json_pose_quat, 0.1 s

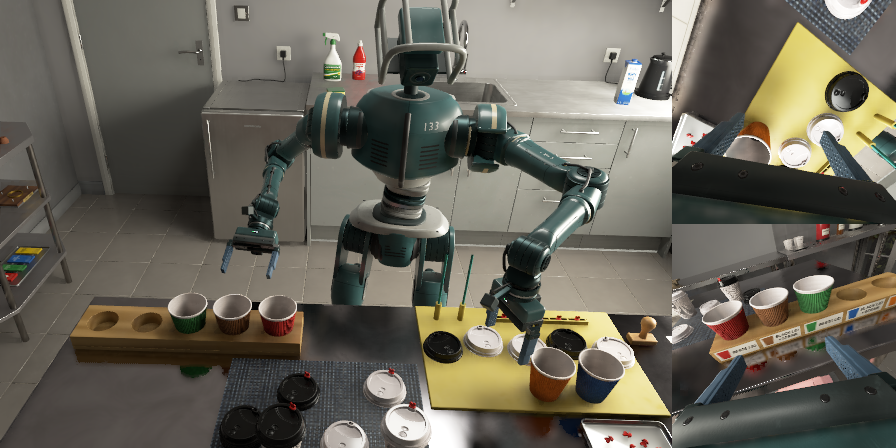R 363 -370 85, 93 0 -38, 0 -100 0, 110. L 564 251 145, 0 0 -100, -88 -47 0, 105. Base. Camera 1413 13 898, -85 -12 -52, -16 99 3
{"right": {"position": [0.363, -0.370, 0.085], "rotation": [0.002, 0.830, -0.001, 0.558], "gripper": 0.110}, "left": {"position": [0.564, 0.251, 0.145], "rotation": [0.000, -0.858, 0.513, 0.000], "gripper": 0.105}, "base": [0.000, 0.000, 0.000]}

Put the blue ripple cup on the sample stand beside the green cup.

{"left": {"position": [0.564, 0.263, 0.146], "rotation": [0.000, -0.854, 0.521, 0.000]}}
